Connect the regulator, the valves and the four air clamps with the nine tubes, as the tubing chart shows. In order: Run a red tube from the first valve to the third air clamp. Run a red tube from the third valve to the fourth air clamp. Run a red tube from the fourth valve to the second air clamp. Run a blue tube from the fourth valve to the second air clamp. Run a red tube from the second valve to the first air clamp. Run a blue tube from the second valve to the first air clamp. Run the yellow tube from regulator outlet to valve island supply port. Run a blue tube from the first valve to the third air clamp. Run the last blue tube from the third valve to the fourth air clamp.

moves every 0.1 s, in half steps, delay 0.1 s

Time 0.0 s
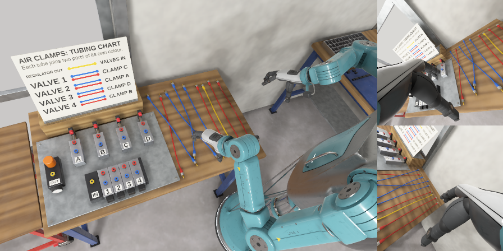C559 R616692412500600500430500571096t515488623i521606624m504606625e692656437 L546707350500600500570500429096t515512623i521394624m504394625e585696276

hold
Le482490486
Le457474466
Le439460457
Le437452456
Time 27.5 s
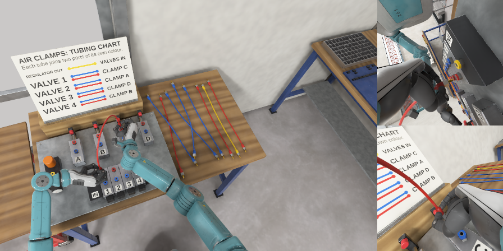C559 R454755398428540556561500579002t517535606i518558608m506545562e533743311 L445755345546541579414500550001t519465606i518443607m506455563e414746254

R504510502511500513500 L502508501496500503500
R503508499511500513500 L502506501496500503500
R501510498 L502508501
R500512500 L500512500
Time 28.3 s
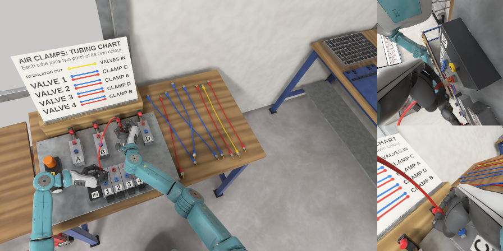C559 R454759398425529559561499579002t518535606i518558608m506545562e533746309 L445758345545543578414500550001t518465606i518443607m506455563e414747254

R500506500t501512495i503486491 Lt501488494i502512493
R500504500t501514493i502485490 Lt501486493i503514491
Rt501517491i497486490 Lt502485492i504515490
R501506503t503519490i502483487 L499506502t502482490i504518488
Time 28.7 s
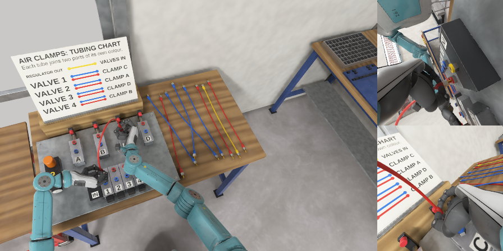C559 R454759398425529559561499579002t517534606i520557607m506545563e533746309 L445758345545543578414500550001t518465605i518443607m506455563e414747254

R500510500
R502514501 L497510501t502481490i504519488
R500516500 L498514504
R500516500 L499516502
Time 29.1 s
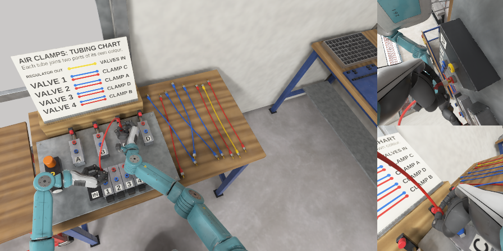C559 R454760398425529559561499579002t518535606i518557608m506545563e533746309 L445759345545543578414500550000t518464606i518442608m506455563e415747254

R501518498 L499514502
R501520498e502498501 L497518501
R500522500e501498503 L497520501
R500522500 L497522501
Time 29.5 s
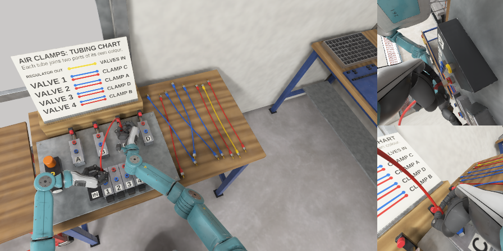C559 R454761398425529559561498579001t520535606i518557608m506545563e533745309 L445760345545543578414500550000t517464606i518442608m506455563e415747254

R500526500 L497526501
R500526500 L496526503
Rt499517491 L498520504
R500524500
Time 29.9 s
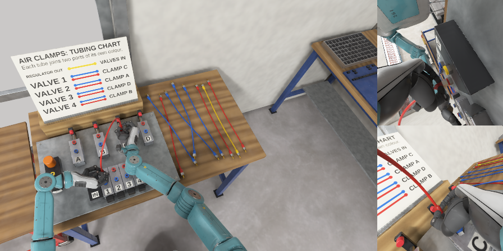C559 R454761398425529559561498579001t521536606i518558608m506545563e533745309 L445761345546542578414500550000t517464606i518442608m506455563e415747254

hold
Rt499518489i504482488
hold
R500512500 L497514501
